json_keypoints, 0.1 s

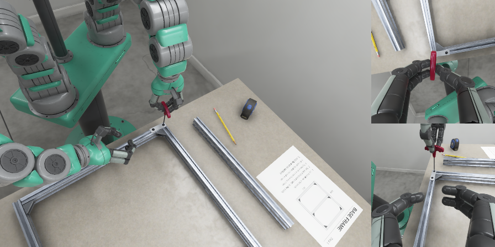R 435 -353 119, 37 78 -50, 90 -43 0, 30, tips 0 -24 129, 12 23 131, -12 23 130. L 508 -213 143, -1 1 -100, -76 -65 0, 4, tips 0 11 145, 12 -11 146, -12 -11 146. Camera 652 -673 786, -9 55 -83, 94 31 11
{"right": {"points": [391.0, -446.6, 179.5, 412.6, -342.2, 119.0, 457.9, -363.5, 119.1], "thumb": [0.0, -23.9, 129.4], "index": [11.5, 23.2, 130.6], "middle": [-11.5, 23.3, 130.3]}, "left": {"points": [509.1, -214.7, 263.1, 498.3, -221.0, 143.2, 516.9, -205.2, 143.1], "thumb": [0.0, 10.6, 145.1], "index": [11.5, -10.9, 146.0], "middle": [-11.5, -10.8, 146.1]}}

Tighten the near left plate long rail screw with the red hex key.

{"right": {"points": [391.0, -446.6, 179.5, 412.5, -342.1, 119.0, 458.0, -363.5, 119.1], "index": [11.5, 23.3, 130.5], "middle": [-11.5, 23.4, 130.2]}, "left": {"points": [506.8, -215.2, 262.5, 498.6, -219.3, 142.4, 514.5, -207.2, 142.6], "thumb": [0.0, -16.9, 129.6], "index": [11.5, 16.6, 130.3], "middle": [-11.5, 15.7, 131.3]}}
